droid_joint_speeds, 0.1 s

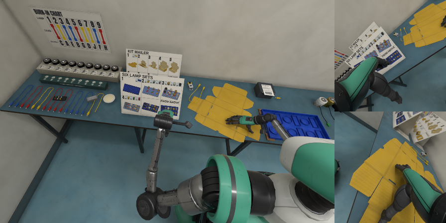R joints 37 22 -36 71 64 -67 -54, 527 -105 794, -1 -2 -100, 32 95 -2, 96, tips 15 -37 106, 26 140 101, 3 149 101, -17 141 102, -37 121 87. L joints -17 39 45 137 57 -95 5, 335 402 1039, 0 0 -100, -100 0 0, 96, tips 15 12 123, 21 -106 124, 4 -106 125, -13 -107 122, -28 -104 102. Torso joints 313. Base. Camera -78 386 1746, 58 4 -82, 13 -99 5

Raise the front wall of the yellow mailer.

[0.04, 0.00, 0.00, 0.03, -0.01, -0.03, 0.04, 0.00, 0.000, 0.000, 0.000, 0.007, 0.014, -0.029, 0.013, -0.007, 0.016, 0.000, 0.000, 0.000, 0.000, 0.000, 0.000, 0.00, 0.00, 0.00, 0.00, 0.00, 0.00, 0.00, 0.00, 0.000, 0.000, 0.000, 0.000, 0.000, 0.000, 0.000, 0.000, 0.000, 0.000, 0.000, 0.000, 0.000, 0.000, 0.000, 0.000, 0.000, 0.000, 0.00]
